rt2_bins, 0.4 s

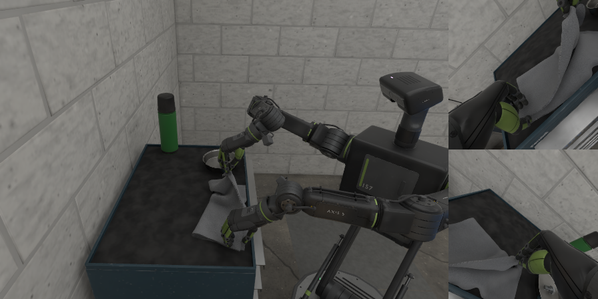R 439 -391 125, 9 -9 -99, 71 -70 13, 0, tips 11 45 124, 23 51 126, 6 53 127, -13 47 122, -28 49 109. L 569 -218 29, 5 -8 -100, -55 83 -10, 22, tips 15 -28 124, 22 -65 126, 4 -65 125, -12 -66 122, -28 -67 109. Camera 1040 188 673, -61 -62 -49, -72 70 2

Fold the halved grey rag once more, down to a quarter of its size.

0 128 128 128 128 128 128 255 128 128 128 128 128 128 128 128 128 128 128 128 128 128 128 127 129 125 128 128 128 197 128 128 128 128 128 128 128 128 128 128 128 128 128 128 128
